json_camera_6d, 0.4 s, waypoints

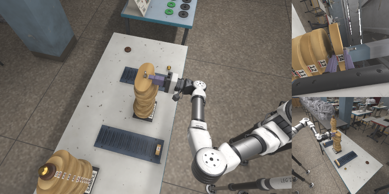R 25 -86 832, -97 -22 11, 1 -48 -88, 21. Base. Camera 1057, 1 -48 -88
{"arm": {"position": [0.025, -0.086, 0.832], "rotation": [-0.251, 0.848, -0.467, 0.010, -0.480, -0.877], "gripper": 0.021}, "base": [0.000, 0.000, 0.000]}

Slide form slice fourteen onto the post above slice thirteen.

{"arm": {"position": [0.026, -0.086, 0.834], "rotation": [-0.252, 0.847, -0.467, 0.010, -0.481, -0.877], "gripper": 0.036}, "base": [0.001, 0.000, 0.000]}
